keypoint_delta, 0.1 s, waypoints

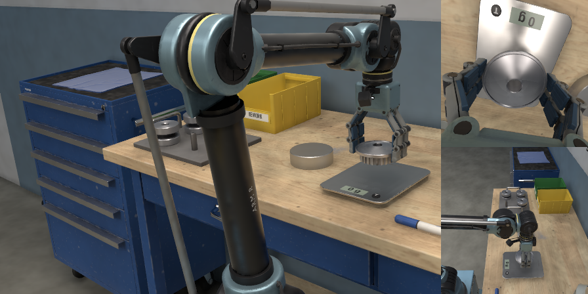R 314 487 1280, 0 100 -1, -70 0 71, 96. Camera 570, -3 33 94, 100 9 0

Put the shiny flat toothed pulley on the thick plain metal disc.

R473488535491501510511501489
